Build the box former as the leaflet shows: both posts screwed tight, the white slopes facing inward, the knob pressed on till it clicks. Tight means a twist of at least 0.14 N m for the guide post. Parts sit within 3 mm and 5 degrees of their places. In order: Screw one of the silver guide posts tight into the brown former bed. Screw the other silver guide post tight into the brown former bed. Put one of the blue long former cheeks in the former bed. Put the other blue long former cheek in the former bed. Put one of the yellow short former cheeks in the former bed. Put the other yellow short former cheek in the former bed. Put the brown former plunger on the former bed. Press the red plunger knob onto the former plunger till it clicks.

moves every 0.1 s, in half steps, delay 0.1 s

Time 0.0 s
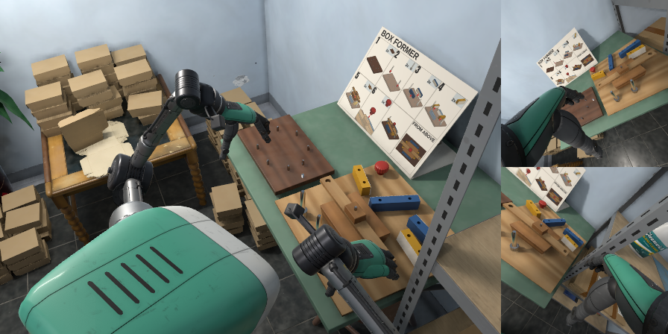C545 R537685354501600500589499546096t515488623i521606624m504606625r487607622l472604602e556670276 L484668435501600500411500454096t515512623i521394624m504394625r487393622l472396602e410685432

hold
R500500494
R500498485e501492483
R501498466e503478460
R500498448e503464435 L499498498
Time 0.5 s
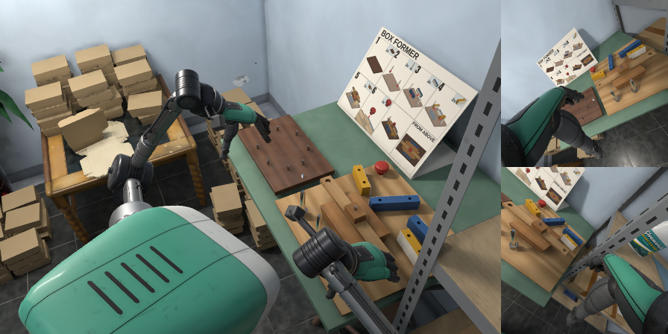C545 R537685353501600500589499546096t515488623i521606624m504606625r487607622l472604602e556670275 L484668435501600500411500454096t515512623i521394624m504394625r487393622l472396602e410685432

R500500427e499458409
R500498413e490450389
R500498411e480454383
R501496421e473466395
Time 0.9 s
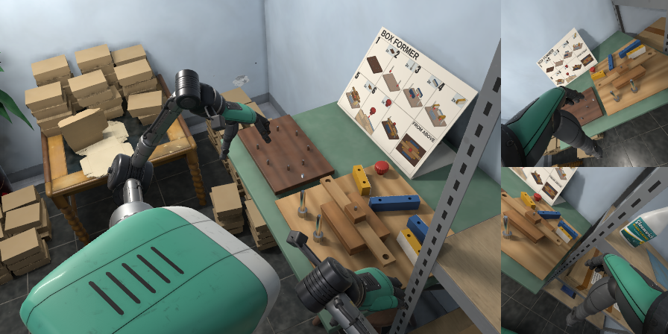C545 R537685337501600500589499546096t515488623i521606624m504606625r487607622l472604602e556662258 L484668435500600499411500454096t515512623i521394624m504394625r487393622l472396602e410685432

R502496441e476484424
R502500462
R503502481
hold
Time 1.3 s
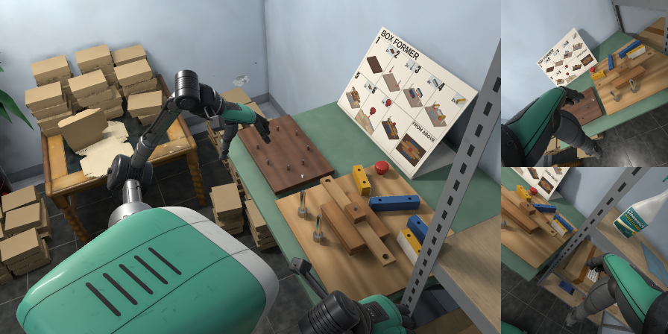C545 R537685326501600500589499546096t515488623i521606624m504606625r487607622l472604602e551658241 L484668435501600500411500454096t515512623i521394624m504394625r487393622l472396602e410685432

R499500498
hold
hold
B500501499
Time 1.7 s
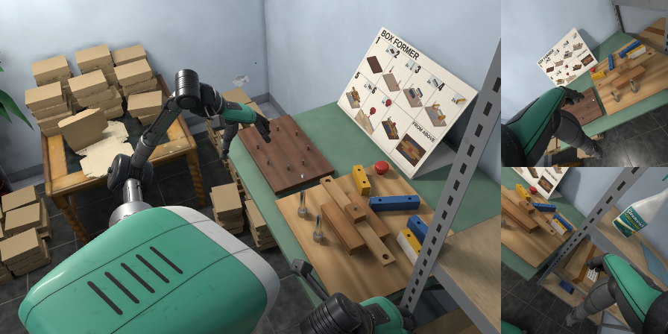C545 R537685326501600500589499546096t515488623i521606624m504606625r487607622l472604602e551658240 L484668435501600500411500454096t515512623i521394624m504394625r487393622l472396602e410685432

B502508494
B506520484
B510535474
B513547465
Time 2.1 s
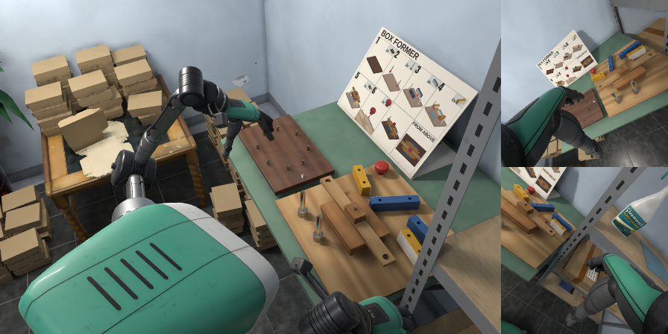C545 R537685327501600500590499544096t515488623i521606624m504606625r487607622l472604602e549658241 L487667437501600500410501457096t515512623i521394624m504394625r487393622l472396602e412685436

B516556458
B518561452
B519562451
B518560453
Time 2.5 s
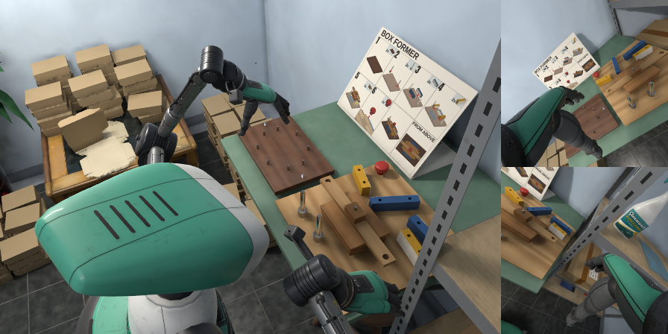C545 R534685340501600500595499533096t515488623i521606624m504606625r487607622l472604602e537658251 L498668455501600500405500468096t515512623i521394624m504394625r487393622l472396602e422685460

B516555458
B513547464
B510535473
B506521484
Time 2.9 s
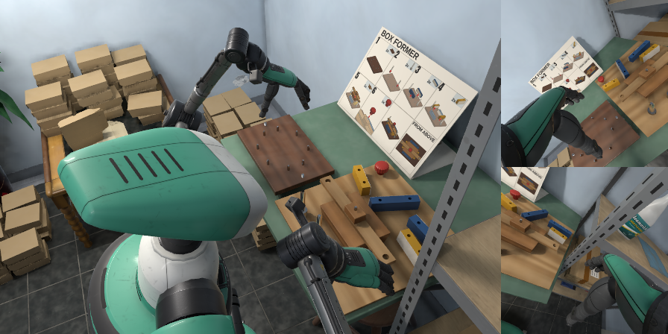C545 R534685350501600499597499523096t515488623i521606624m504606625r487607622l472604602e526658263 L510668469500600499403500478096t515512623i521394624m504394625r487393622l472396602e437685484

hold
hold
hold
hold
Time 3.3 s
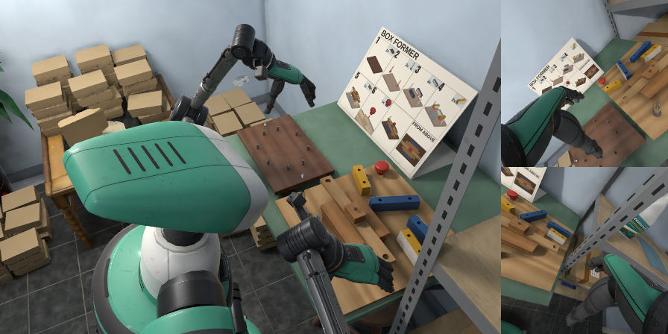C545 R534685352501600500598499520096t515488623i521606624m504606625r487607622l472604602e524658266 L514668471500600499402500480096t515512623i521394624m504394625r487393622l472396602e441685489

hold
hold
hold
hold
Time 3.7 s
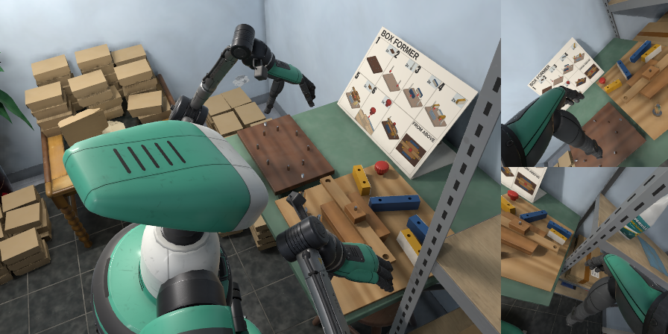C545 R534685352501600500598499520096t515488623i521606624m504606625r487607622l472604602e524658266 L513668472500600499402500480096t515512623i521394624m504394625r487393622l472396602e441685490

hold
Li501500500r500507501l500501500
Li502500500m501500500r500533498l502518507
Lm502500500r502561474l505549500
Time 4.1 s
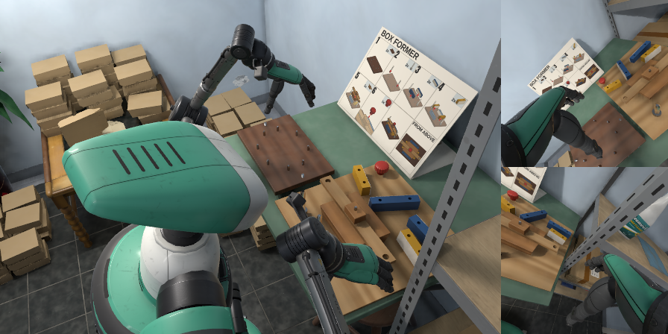C545 R534685352501600500598499520096t515488623i521606624m504606625r487607622l472604602e524658266 L513668471500600499402500480096t515512623i522395624m504394625r487398622l472397603e441685489

Li502500500r502555453l507562474
Lr504530452l505543455
Lr502507473l503515461
Lr500501492l501500480
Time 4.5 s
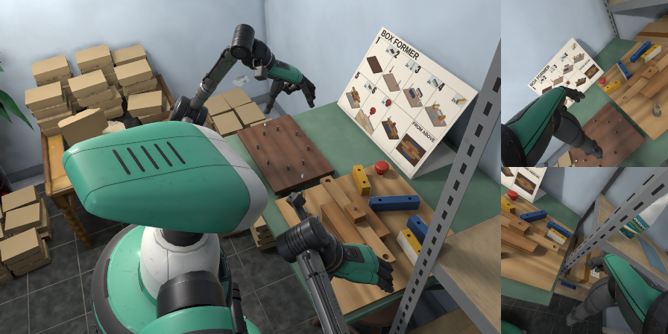C545 R534685352501600500598499520096t515488623i521606624m504606625r487607622l472604602e524658266 L513668471500600499402500480096t515512623i524395624m506394625r490460574l478462572e441685489

Lr500500495
L501502496500504500500l501500497
L501508487500510500500
L503520472500524500500t500495501i500508501m500505500r500500498l500500499e493514498
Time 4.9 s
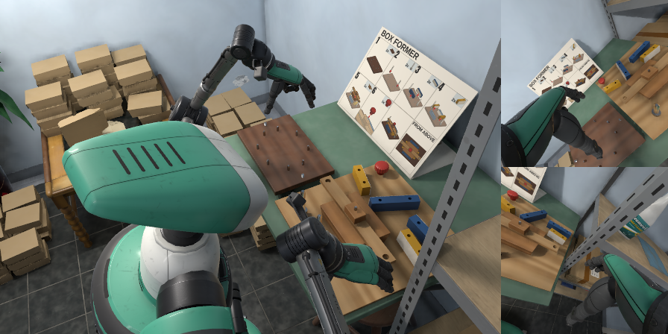C545 R534685352501600500598499520096t515488623i521606624m504606625r487607622l472604602e524658266 L513668471500600499402500482096t515512623i524395624m506394625r490460567l479461560e441685489

L507536450500540500500t500490501i500514501m500511500e488520495
L509552429500556500500t500489501i500514500m500512500e493532491
L513564411500572500500t500487500i500511500m500512500
L516574400498582501500t500487500i500512500m500512500
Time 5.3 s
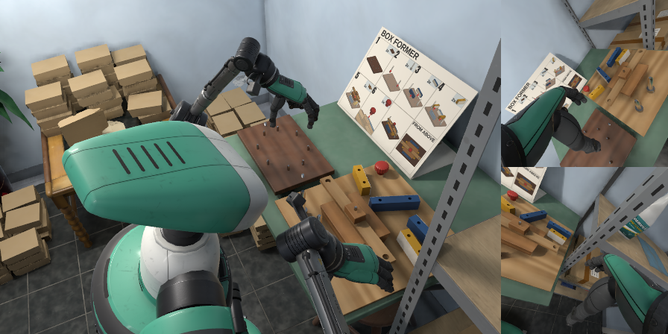C545 R534685352501600500598499520096t515488623i521606624m504606625r487607622l472604602e524658266 L515674462500600500400500506082t515503624i524408625m506404625r490460566l479461560e440689488

L518582400498584501500t500488500i500513500m500512500
L516588408498576499500t500487500i500510500m500512500
L511598422498564499500t500490500m500506500
L507606438498550499500t500497500i500502500m500505500
